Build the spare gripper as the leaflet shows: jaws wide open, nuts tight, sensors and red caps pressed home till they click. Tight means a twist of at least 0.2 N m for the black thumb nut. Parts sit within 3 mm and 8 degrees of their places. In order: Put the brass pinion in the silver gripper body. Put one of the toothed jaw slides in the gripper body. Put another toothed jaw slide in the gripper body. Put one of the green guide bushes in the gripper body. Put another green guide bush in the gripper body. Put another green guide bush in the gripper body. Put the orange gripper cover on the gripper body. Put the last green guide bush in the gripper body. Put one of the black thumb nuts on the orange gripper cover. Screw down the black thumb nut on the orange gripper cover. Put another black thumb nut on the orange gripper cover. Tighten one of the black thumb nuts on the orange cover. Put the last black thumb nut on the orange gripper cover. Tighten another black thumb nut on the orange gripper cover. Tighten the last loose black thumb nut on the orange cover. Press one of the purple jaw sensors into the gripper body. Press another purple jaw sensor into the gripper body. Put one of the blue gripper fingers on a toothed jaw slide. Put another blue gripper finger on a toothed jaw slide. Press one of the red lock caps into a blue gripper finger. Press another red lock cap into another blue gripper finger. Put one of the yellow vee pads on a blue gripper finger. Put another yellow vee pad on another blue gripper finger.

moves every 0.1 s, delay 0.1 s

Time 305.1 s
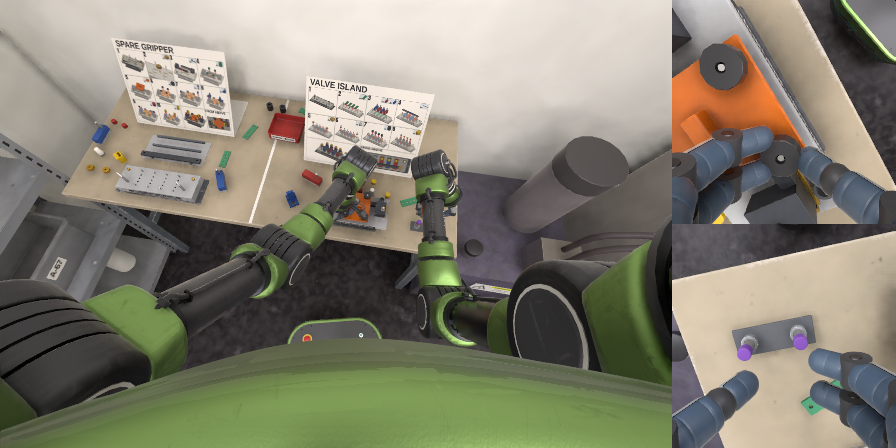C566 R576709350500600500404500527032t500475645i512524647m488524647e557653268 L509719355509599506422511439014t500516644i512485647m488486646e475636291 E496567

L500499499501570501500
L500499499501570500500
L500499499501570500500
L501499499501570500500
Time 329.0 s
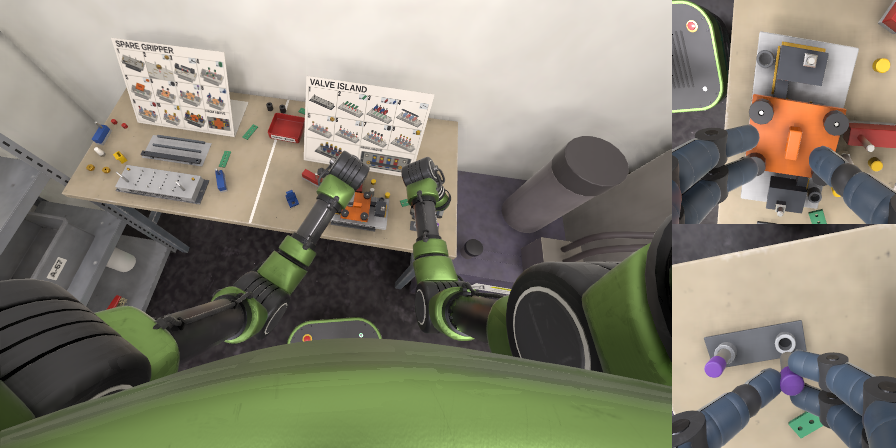C566 R573717353499600501403499524003t500491645i512511647m488511646e556652271 L510695362500600499507501600032t500525646i512476646m488476647e463649271 E496567

R469446518500494503500t500512494i500488495m500491496 L484430507500484500500
R455463528500493504500 L484430508500484501500
R446481534500494504500i500487495 L484432508499484501500
R443501535500494504500t500510496i500489496m500493497 L486438507499485501500
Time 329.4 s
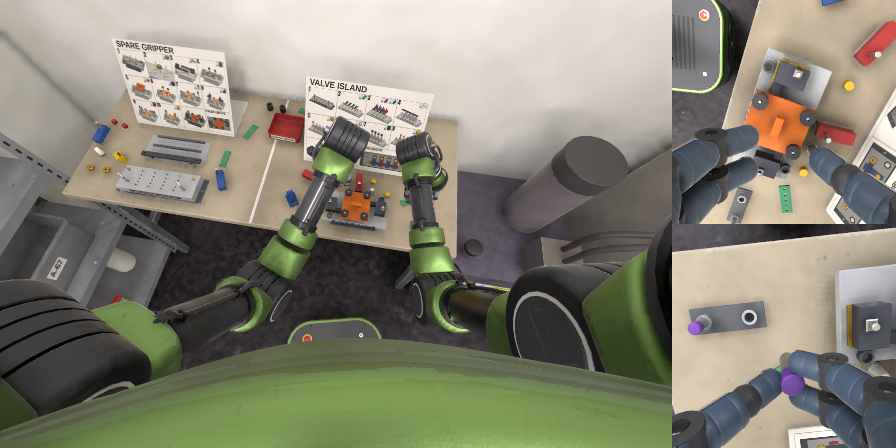C566 R562701360495600501402495517002t500491645i512511647m488510646e554652275 L504671365500600500488500599032t500525646i512476646m488476647e465646277 E496567

R446515533501494504500t500508497i500490496m500494498 L488447506499487500500
R460529523501494504500t500509497i500489496 L492465503
R475535513501496503500t500511495i500488495m500492497 L496482500
R489527504501498502500t500512494i500487495
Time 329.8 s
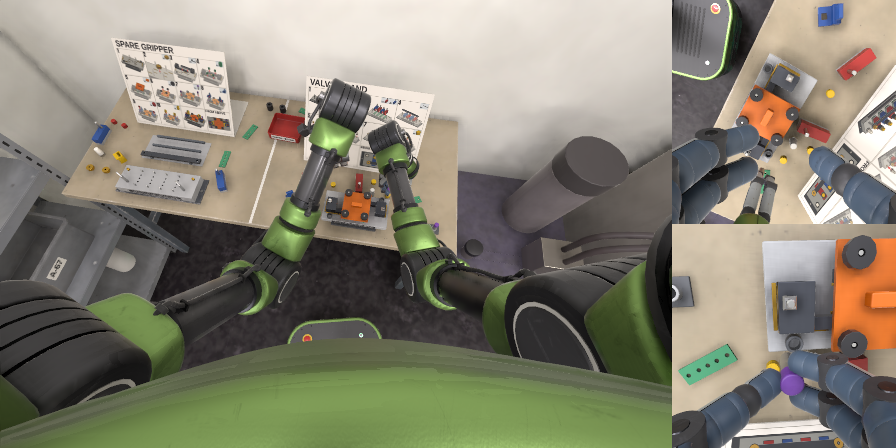C566 R545707370491600500401491510003t500491645i512511647m488510646e550648286 L501655367501600499475501597032t500525646i512476646m488476647e469642284 E496567

R496514500
hold
Rt500508497i500490496m500494498
hold
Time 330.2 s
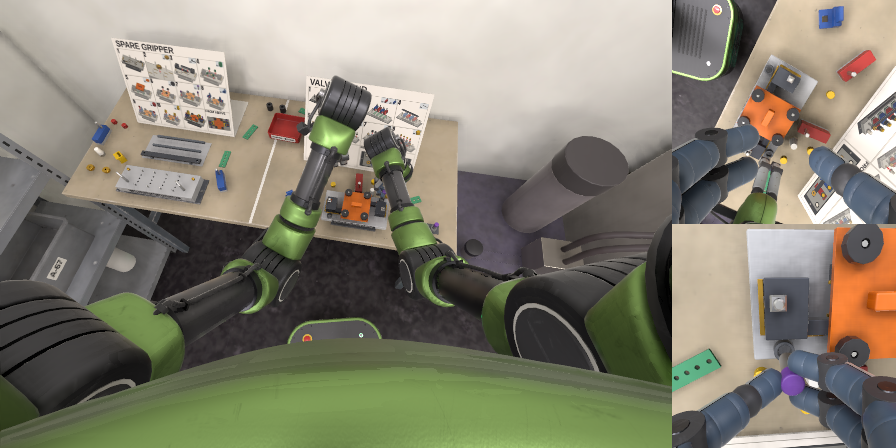C566 R543712371489599501401489509002t500491645i512511647m488510646e549647288 L501654367500600499475501597032t500525646i512476646m488476647e469642285 E496567

hold
hold
R499502497504500499500
R498505496509500497500
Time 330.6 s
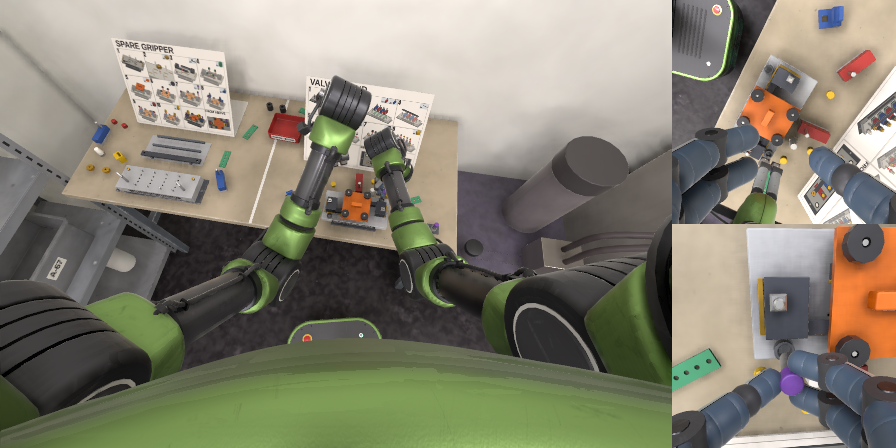C566 R543712371489599501401489509003t500491645i512511647m488510646e549647287 L501654367500600499475501597032t500525646i512476646m488476647e469642285 E496567

R497508494512500496500
R497508495512500496500
R498507496508500497500
R499506497
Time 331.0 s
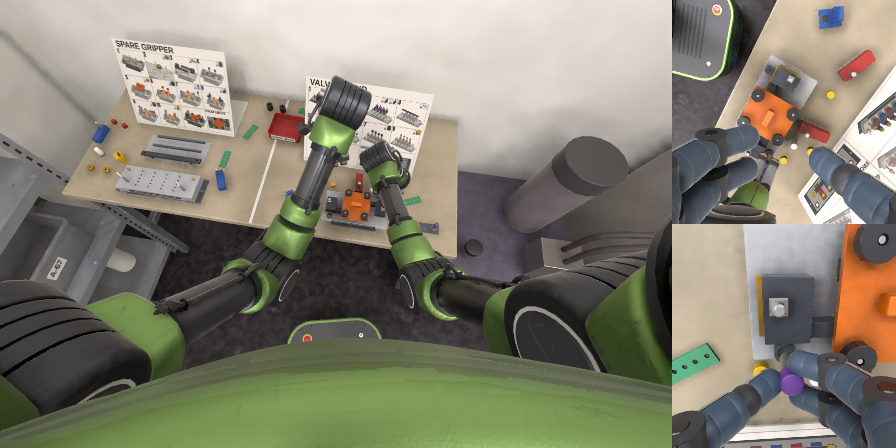C566 R542715370494599514401493507003t500491645i512511647m488510646e549650281 L501654367500600499475501597032t500525646i512476646m488476647e469642285 E496567

hold
R500502498
R500500497
R499500497
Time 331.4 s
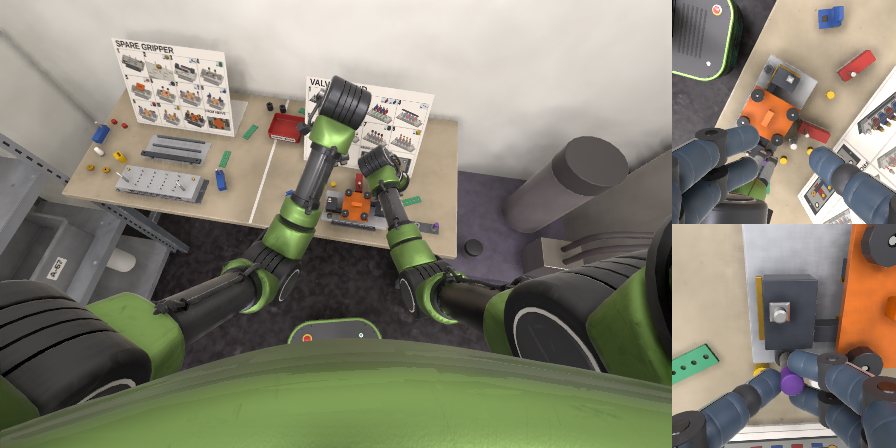C566 R542717370495599516400493507003t500491645i512511647m488510646e549650279 L501654367500600499475501597032t500525646i512476646m488476647e469642285 E496567

R499499499495500501500
R500499502491500501500
R500499505487500501500
R500500506487500501500
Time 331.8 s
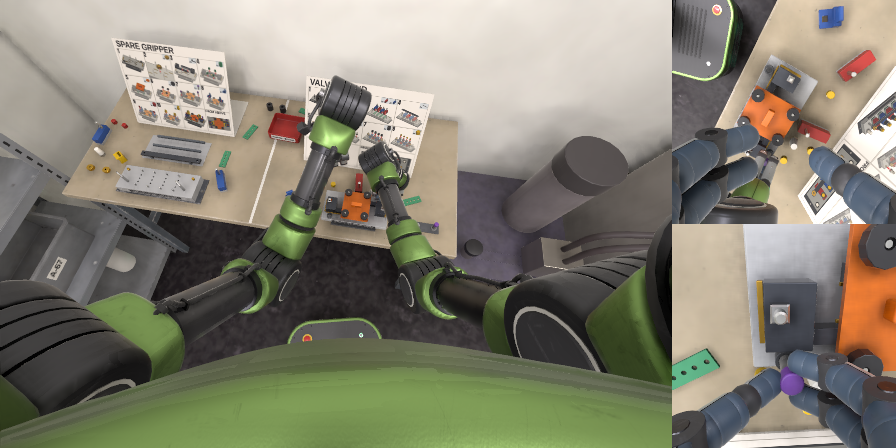C566 R542717371494600507401493508003t500491645i512511647m488510646e548648285 L501654367500600499475501597032t500525646i512476646m488476647e469642285 E496567

R500499504490500501500
hold
hold
hold
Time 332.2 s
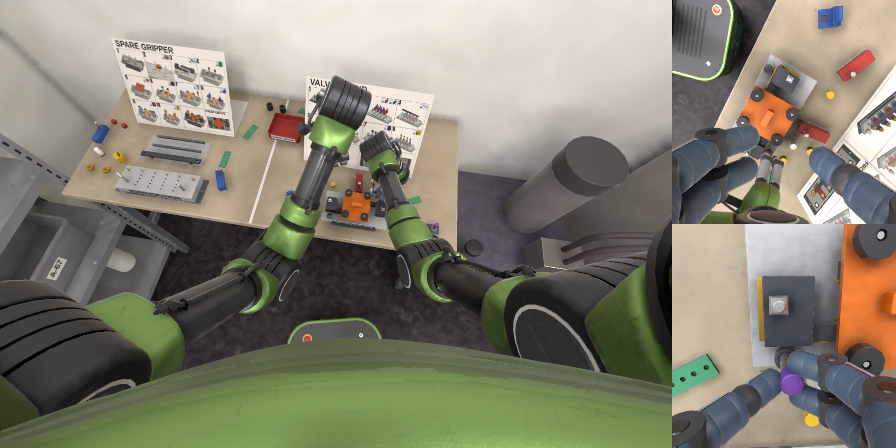C567 R542717371493600498401493509003t500491645i512511647m488510646e548646289 L501654367500600499475501597032t500525646i512476646m488476647e469642284 E496567

hold
R499502499
R499505500
R499507500
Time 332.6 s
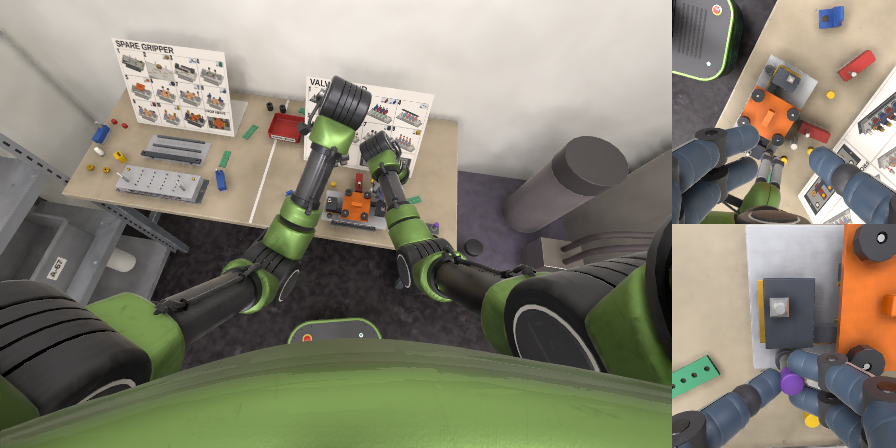C566 R542717371493600498401493509003t500491645i512511647m488510646e548646290 L501654367500600499475501597032t500525646i512476646m488476647e469642285 E496567

R500507499
hold
Ri500490496
R499502498t500510496i500489496m500493497
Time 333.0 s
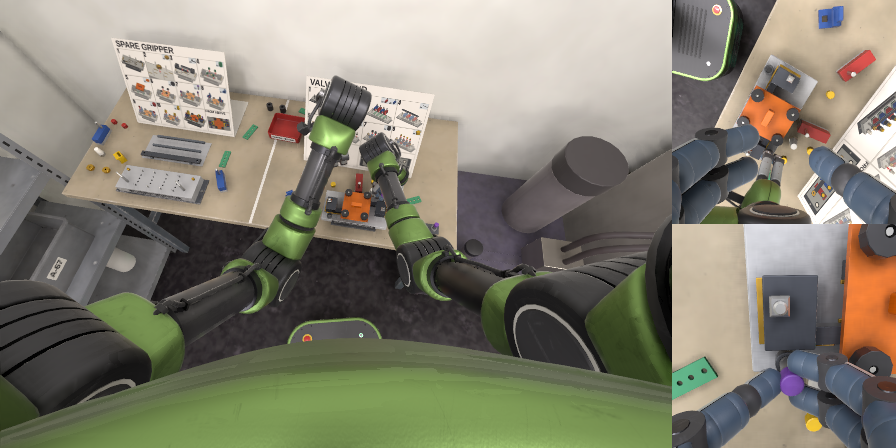C566 R543719372493600499401493509002t500491645i512511647m488510646e547646291 L501654367500600499475501597032t500525646i512476646m488476647e469642285 E496567

Rt500511495i500488495m500492496
Rt500512495i500487495
Rm500492497
R499499498
R499497498
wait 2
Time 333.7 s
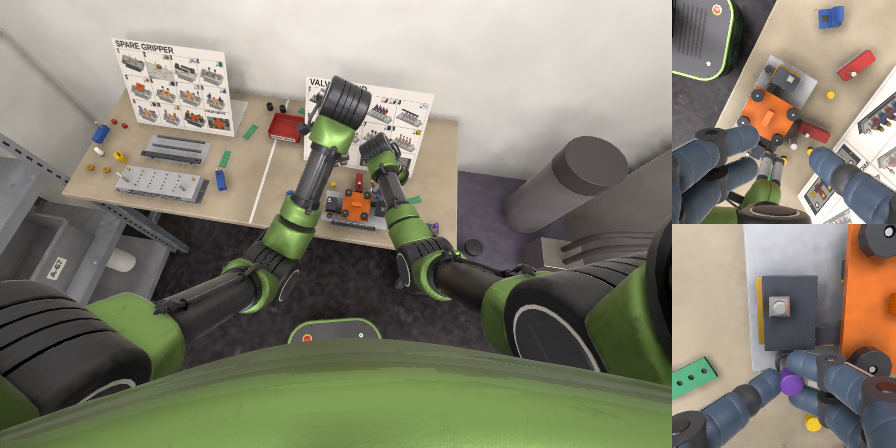C566 R542719371493600498401493509002t500491645i512510647m488509646e547646291 L501654367500600499475501597032t500525646i512476646m488476647e469642285 E496567

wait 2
Rt500506497i500494497m500496498
Rt500501500i500501500m500499500
Rt500498500i500502500m500502500
Rt500497500i500503500m500503500
Rt500496500i500503500m500504500
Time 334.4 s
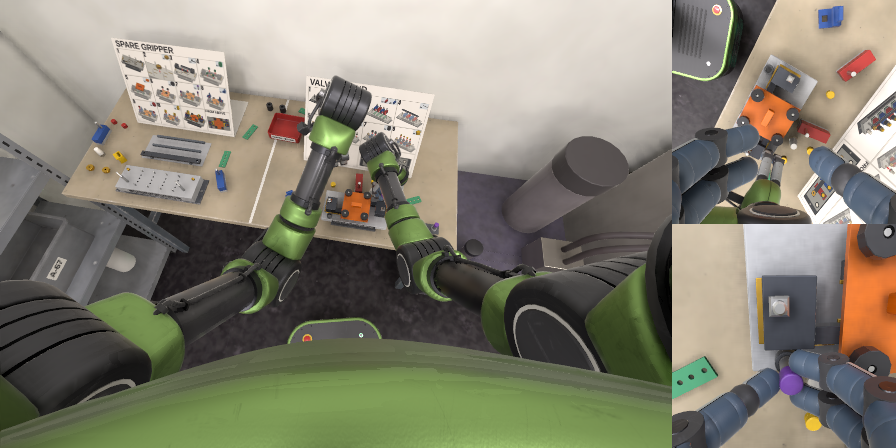C566 R542719371493600498401493509006t500489646i512512647m488511646e547646290 L501654367500600499475501597032t500525646i512476646m488476647e469642285 E496567

Rt500491500i500507500m500508500
R500499499m500509500
Rt500495500m500508500
Ri500501499m500502500
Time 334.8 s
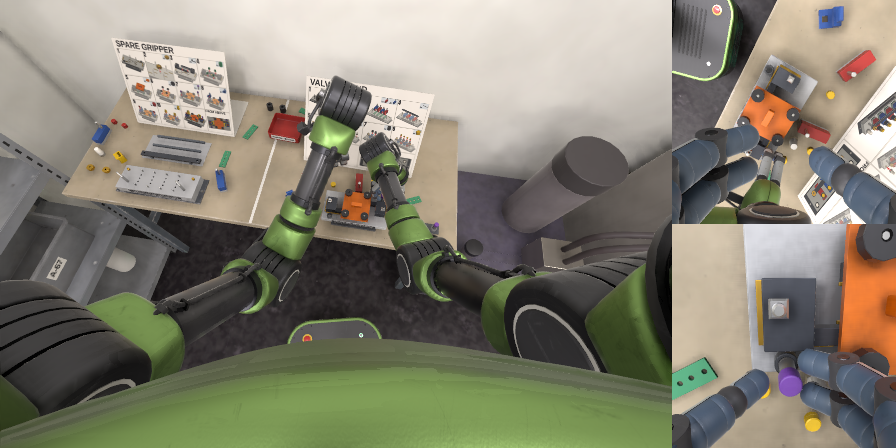C566 R542718371493600498401493509021t500481646i512518647m488519646e547646290 L501654367500600499475501597032t500525646i512476646m488476647e469642285 E496567

Rm500499500
R500491499
R500479499
R510470494500500499500t500499499i500501500m500500501
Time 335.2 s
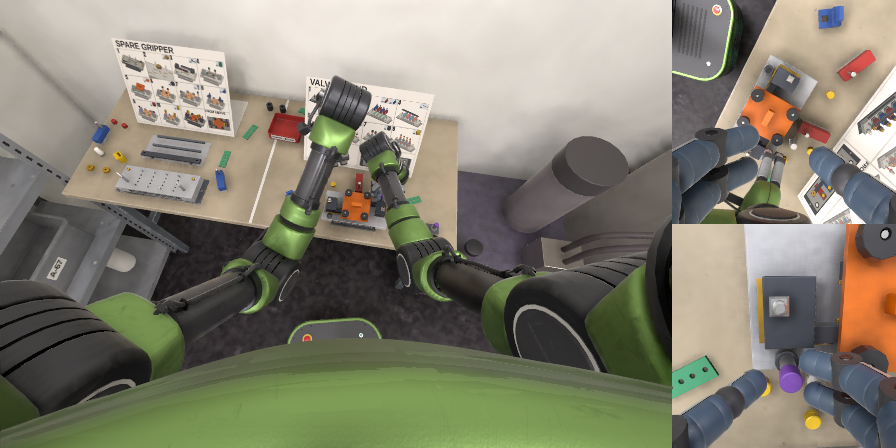C566 R542717371493600498401493508022t500480646i512518646m488519646e547646290 L501654367500600499475501597032t500525646i512476646m488476647e469642285 E496567

R527468485500500498500m500501500
R545474476t500498500i500502500
R556484471501500498500m500501500
R561493469501500497500t500498500i500502500m500502500
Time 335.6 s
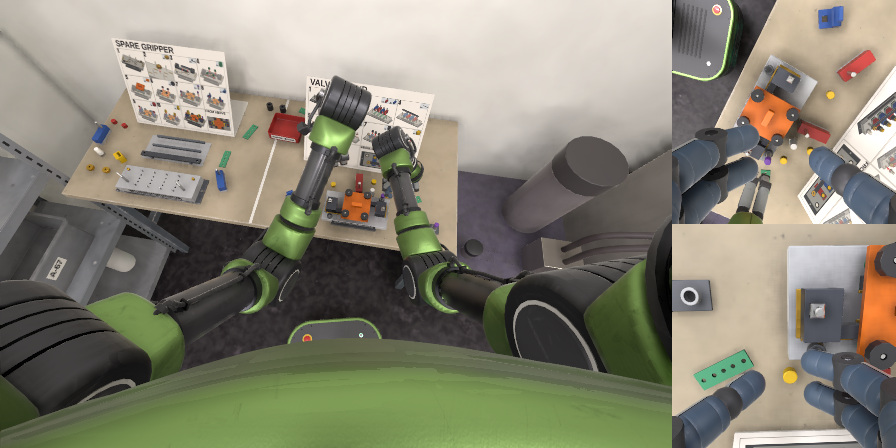C566 R553707367494600499401494509024t500479645i512520646m488520646e551648284 L501654367500600499475501597032t500525646i512476646m488476647e469642285 E496567

R562498468
R561502469500500497500t500499500
R560508469500500497500
R551517473500500496500
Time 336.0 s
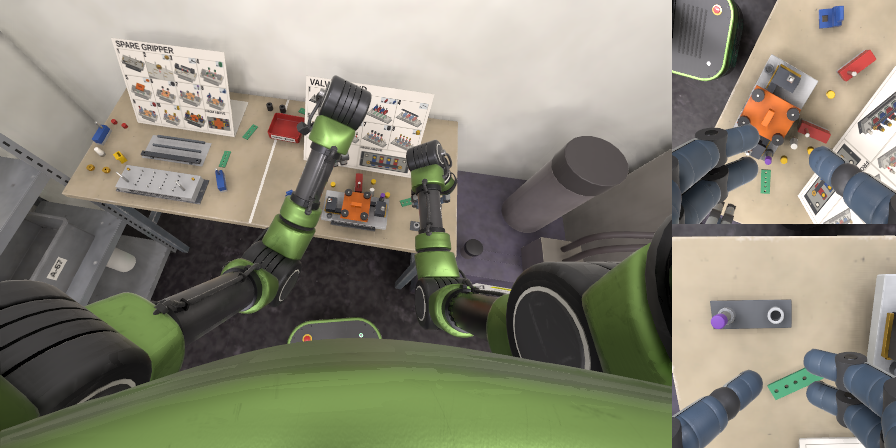C566 R577707355497600500400497508027t500477645i512521646m488522647e557653270 L501654367500600499475501597032t500525646i512476646m488476647e469642285 E496567

R536527480
R520528489
R508518494
R502507498501500499500
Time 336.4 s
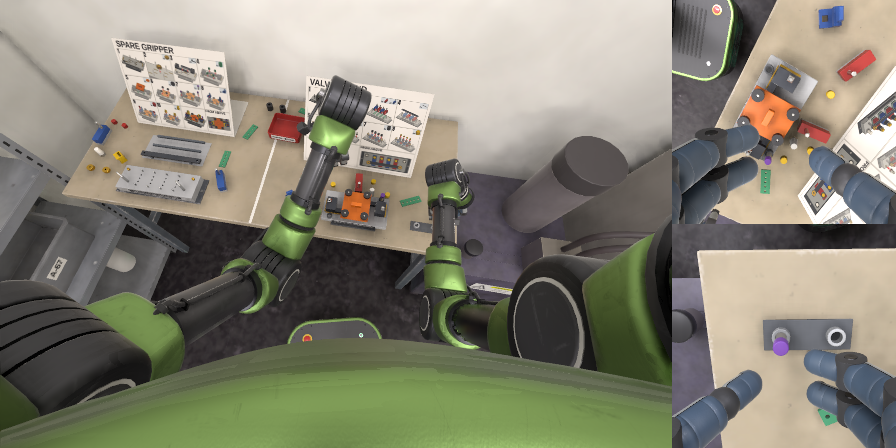C566 R587716350499600499400499508027t500477645i512521646m488522647e558653266 L501654367500600499475501597032t500525646i512476646m488476647e469642285 E496567

hold
hold
hold
R500509498
R500519498500501499500
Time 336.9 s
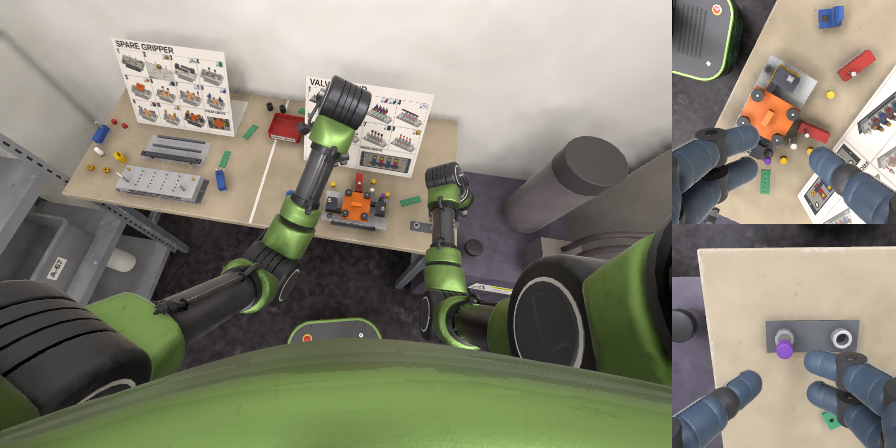C566 R587716350500600500400500508027t500477645i512521646m488522647e558653266 L501654367500600499475501597032t500525646i512476646m488476647e469642285 E496567

R500528499
R500531499
R500525499
R500517498
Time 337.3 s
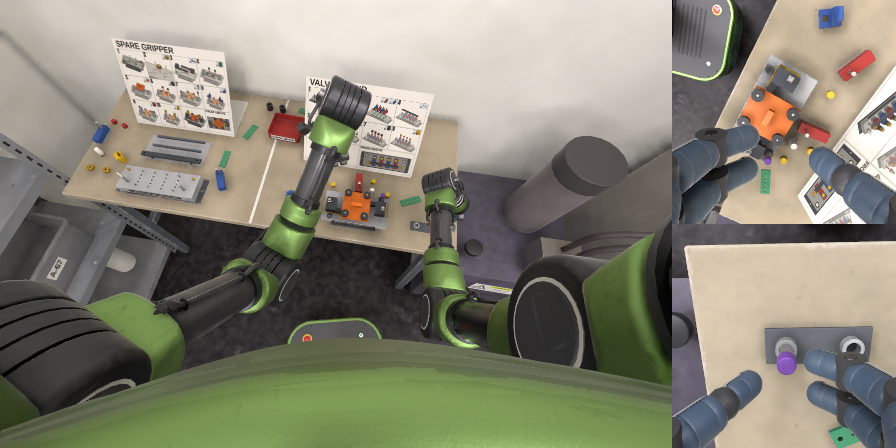C566 R588725350500600500400501509027t500477645i512521646m488522647e558653267 L501654367500600499475501597032t500525646i512476646m488476647e469642285 E496567

R499508499
R499504499
hold
hold
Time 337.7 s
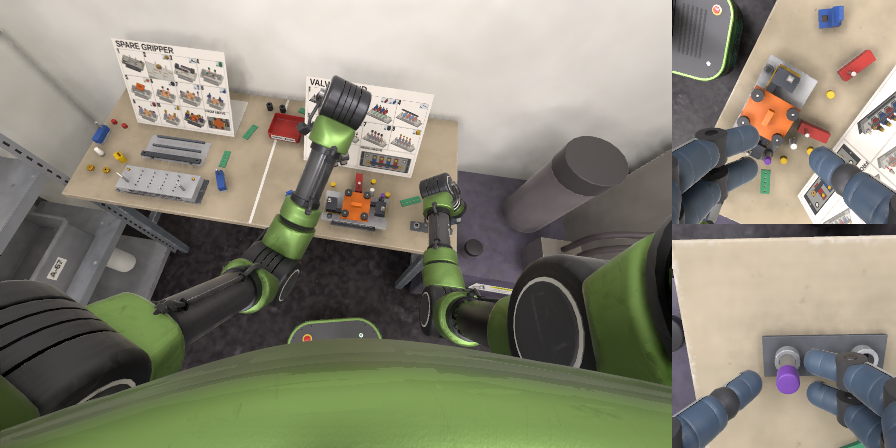C566 R588730350501600500400501509027t500477645i512521646m488522647e558653268 L501654367500600499475501597032t500525646i512476646m488476647e469642285 E496567

hold
Rt500505500i500496500m500495500
hold
Rt500505500i500496500m500495500
Rt500505500i500496500m500495500
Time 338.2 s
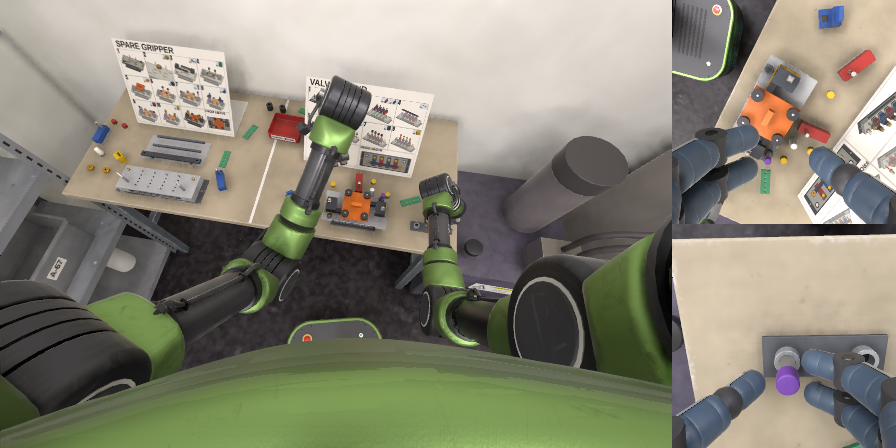C566 R588730350501600500400501509021t500480646i512519646m488519647e558653268 L501654367500600499475501597032t500525646i512476646m488476647e469642285 E496567

Rt500505500i500496500m500495500
Rt500505500i500496500m500495500
Rt500505500i500496500m500495500
Rt500505500i500496500m500495500
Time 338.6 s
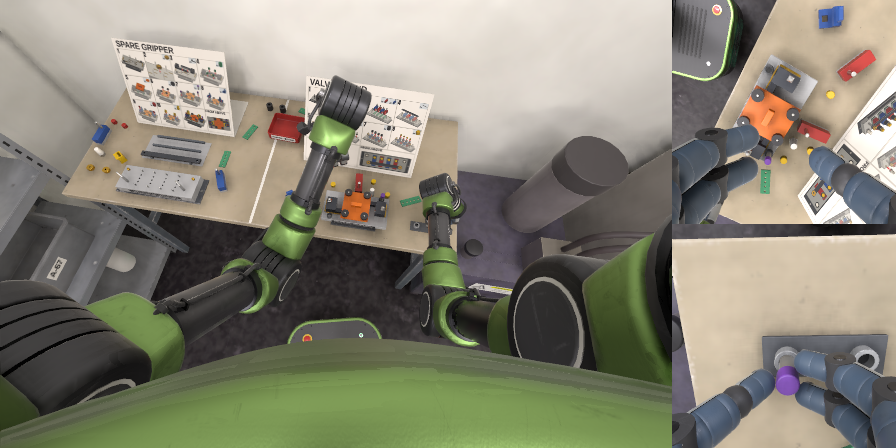C566 R588730350501600500400501509011t500486646i512515646m488513647e558653268 L501654367500600499475501597032t500525646i512476646m488476647e469642285 E496567

Rt500505500i500496500m500495500
Rt500501500i500499500m500499500
Rt500505498i500497499m500496498
Rt500510495i500493497m500492496
Rt500514493i500490496m500489495
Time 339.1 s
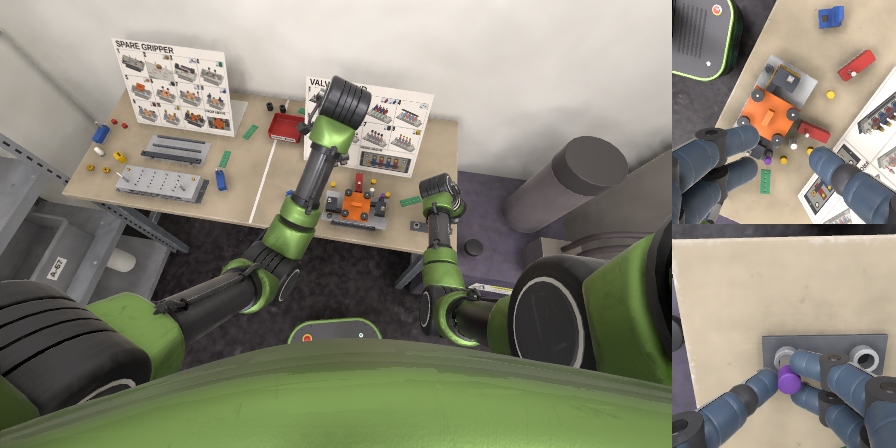C566 R588730350501600500400501509006t500489646i512512647m488511647e558653268 L501654367500600499475501597032t500525646i512476646m488476647e469642285 E496567

Rt500512494m500490496
Rt500512495i500489496
Rt500511495
hold
Rt500507497i500492497m500494498
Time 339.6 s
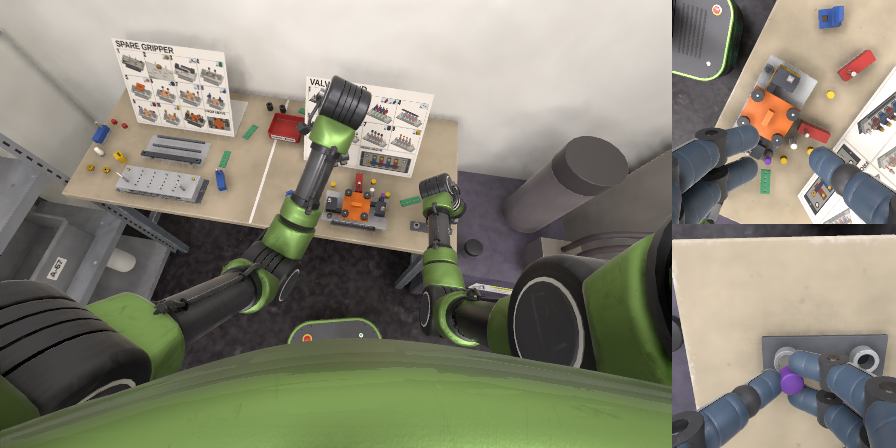C566 R588730350501600500400501509002t500491645i512512646m488509646e558653268 L501654367500600499475501597032t500525646i512476646m488476647e469642285 E496567

hold
hold
R499481499t500508497 L485499481501496500500
R499462499500499500500 L472499463501493500500
R496442499500497501500 L461500448500490500500
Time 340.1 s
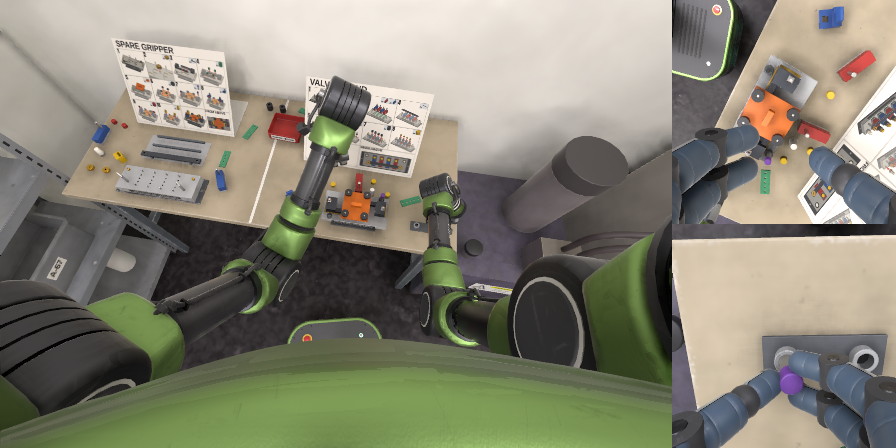C566 R588727350501600500400501509003t500490645i512512646m488509646e558653267 L498654364500600499473501596032t500525646i512476646m488476647e466644280 E496567

R490434498500495501500 L457499443500490500500
R475437500500494502500t500510496i500491496m500492497 L456499442499489500500
R458448502499494502500t500511495i500490495 L456500442499489501500
R441466505499493502500t500512495m500491497 L456500443499489501500
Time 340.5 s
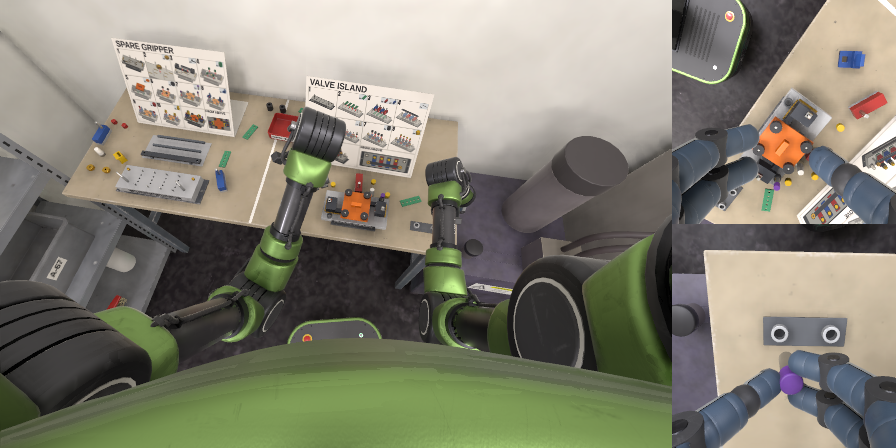C566 R585708350499600501400499505003t500491645i512512646m488509646e557653265 L486654348501600500463500593032t500525646i512476646m488476647e460650270 E496567

R431482506499493502500i500490496m500491496 L457500444499489501500
R426493505499493502500 L460500448499490500500
R425498505499493503500 L466500455499492500500
R424499505500493503500 L478500470
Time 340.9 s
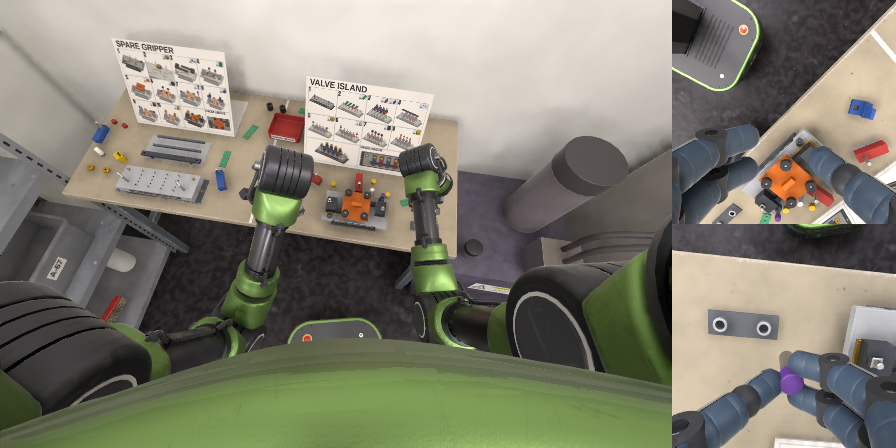C566 R563699352498600499400498496002t500491645i512511646m488509646e555653266 L472654329500600500451500587032t500525646i512476646m488476647e451654254 E496567

R424500506500493503500 L490499485
R425500506500494503500 L497499495500499501500
R425501506499494503500 L500500499
R425501506499494503500
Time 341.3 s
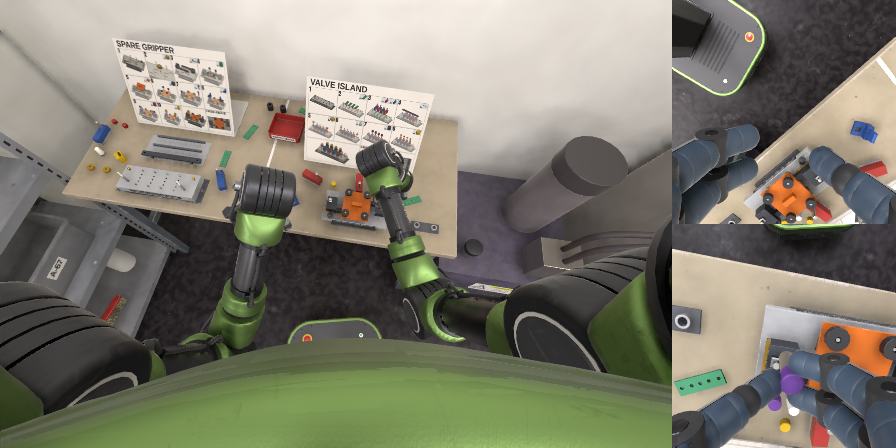C566 R537699355495600499401495488002t500491645i512512646m488509646e550652272 L467654322501600500447501585032t500525646i512476646m488476647e448654248 E496567

R425502505500493503500
R427508504500493503500
R433517504500493503500
R450530502500494503500 L500499498
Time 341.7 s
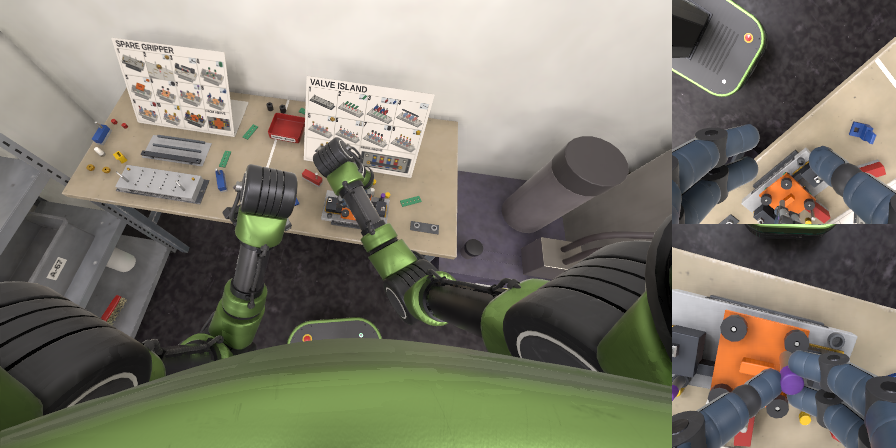C566 R511700356493600498402493480002t500491645i512512646m488509646e541649279 L467654321500600500447500585032t500525646i512476646m488476647e448654247 E496567

R470536501
R487529500500498502500
hold
hold
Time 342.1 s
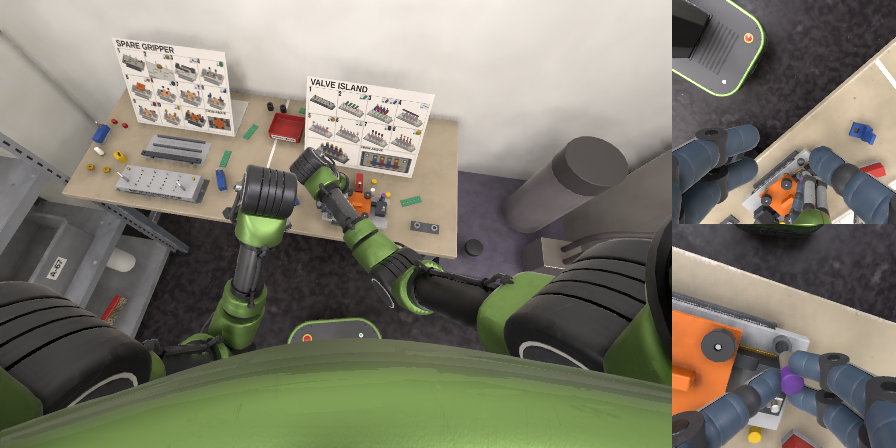C566 R497711357491600497404491475002t500491645i512511646m488509646e535646284 L467654321500600500447500585032t500525646i512476646m488476647e448654247 E496567

hold
R501500498
hold
hold
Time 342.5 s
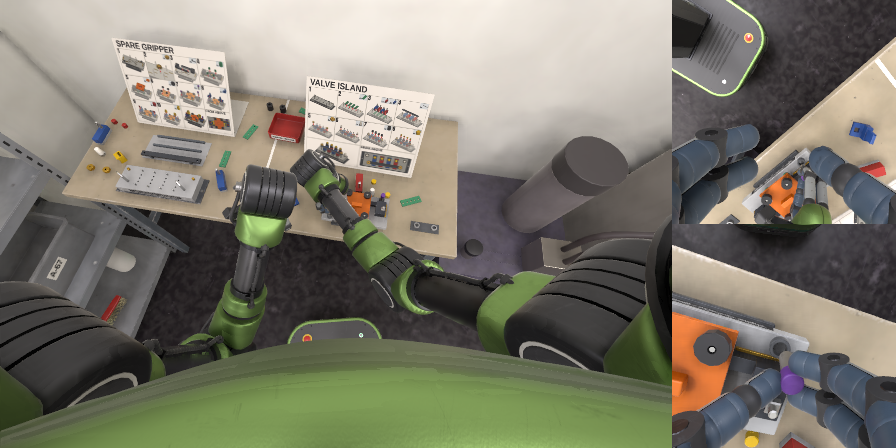C566 R497712357490599497404490475002t500491645i512511646m488509646e535646284 L467654321500600500447500585032t500525646i512476646m488476647e448654247 E496567

R501500499 L501500499
R502500499 L502500499
hold
hold
hold
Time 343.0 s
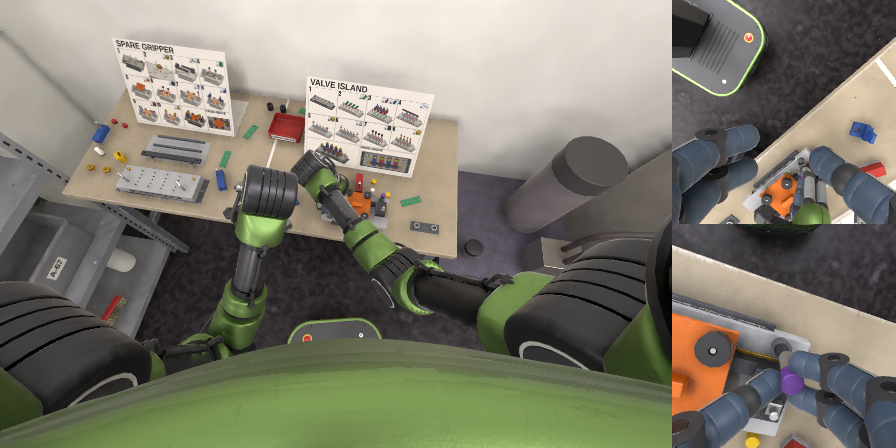C566 R497712357490599497404490475002t500491645i512511646m488509646e535646283 L467654321500600500447500585032t500525646i512476646m488476647e448654247 E496567

Rt500510495i500489495
hold
R501501498503499500500
R502504496508499501500
R502506494512499501500
